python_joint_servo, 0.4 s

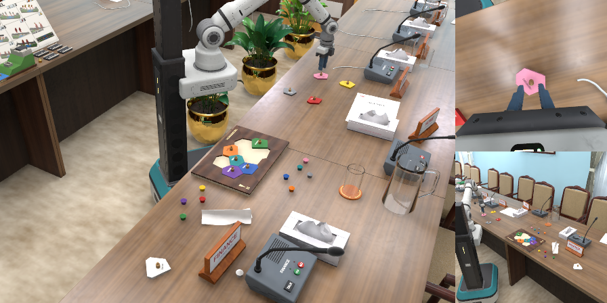R joints 7 50 86 0 44 55, 671 -77 60, 0 0 -100, 88 47 0, 30. Torso joints 486. Base. Camera -705 -1874 1105, 34 73 -59, 91 -40 3
arm.servo_j([0.127, 0.878, 1.495, 0.004, 0.770, 0.955])
arm.gripper.move(0.030)
torso.move(0.486)
base.move(0.000, 0.000, 0.000)

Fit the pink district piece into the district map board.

arm.servo_j([0.127, 0.929, 1.489, 0.004, 0.724, 0.954])
